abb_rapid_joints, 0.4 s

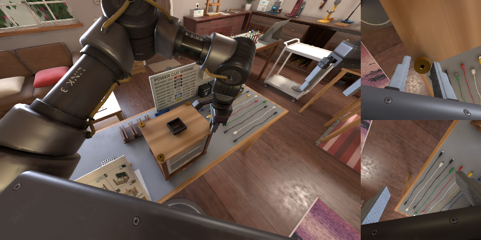R joints 142 33 -132 89 -84 42 132, 520 -361 1232, 0 0 -100, 0 100 0, 110. L joints 113 -9 -106 91 -70 22 108, 460 -57 1042, 0 0 -100, 99 13 0, 35. Torso joints 762. Base. Head 12 50. Camera 126 16 1453, 63 13 -77, 21 -98 0
T_ROB_R: MoveAbsJ [142.3,33.1,-131.8,88.9,-84.3,41.7,131.8], vmax, fine, tool0;
T_ROB_R: g_MoveTo 110.0;
T_ROB_L: MoveAbsJ [113.2,-8.7,-106.1,91.3,-69.8,22.5,108.3], vmax, fine, tool0;
T_ROB_L: g_MoveTo 35.0;
Set_torso [762.0];
Set_base [0.0,0.0,0.0];
Set_head [11.9,50.1];

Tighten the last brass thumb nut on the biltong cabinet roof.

T_ROB_R: MoveAbsJ [142.4,33.3,-131.8,89.2,-84.3,41.6,131.9], vmax, fine, tool0;
T_ROB_L: MoveAbsJ [116.3,-9.7,-110.8,92.4,-63.4,25.2,75.4], vmax, fine, tool0;
T_ROB_L: g_MoveTo 13.0;
